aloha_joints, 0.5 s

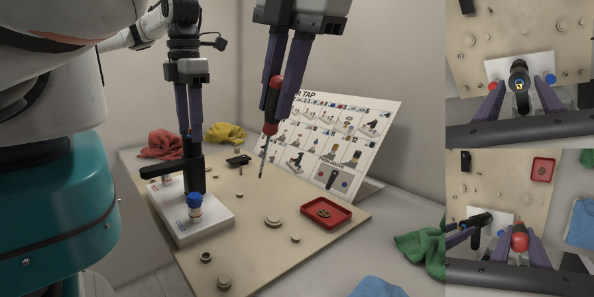R joints 115 42 -90 109 -63 88 -111, 395 -111 303, 0 21 -98, 0 -98 -21, 29. L joints 102 34 -86 124 104 -93 91, 330 99 215, 0 0 -100, 0 -100 0, 61. Torso joints 352. Base. Camera 117 -397 382, 49 79 -36, 85 -53 -2
[1.776, 0.590, -1.506, 2.158, 1.810, -1.628, 1.582, 0.47, 2.003, 0.734, -1.573, 1.899, -1.092, 1.536, -1.941, 0.22, 0.352, 0.000, 0.000, 0.000]

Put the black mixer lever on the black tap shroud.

[1.837, 0.611, -1.438, 2.052, 1.896, -1.721, 1.482, 0.47, 2.003, 0.732, -1.573, 1.897, -1.091, 1.537, -1.941, 0.00, 0.352, 0.000, 0.000, 0.000]
